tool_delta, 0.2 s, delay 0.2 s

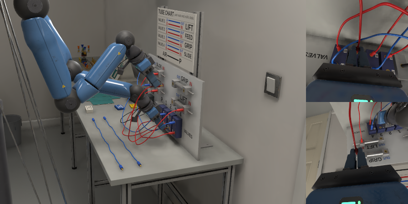R 17 389 1442, 54 82 20, -35 1 94, 11. L 55 656 1631, 54 82 20, -35 0 94, 11. Base. Camera 734, 1 31 95, 100 -2 0

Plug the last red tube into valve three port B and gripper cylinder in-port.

R500499500500500500490 L499500505500500500489
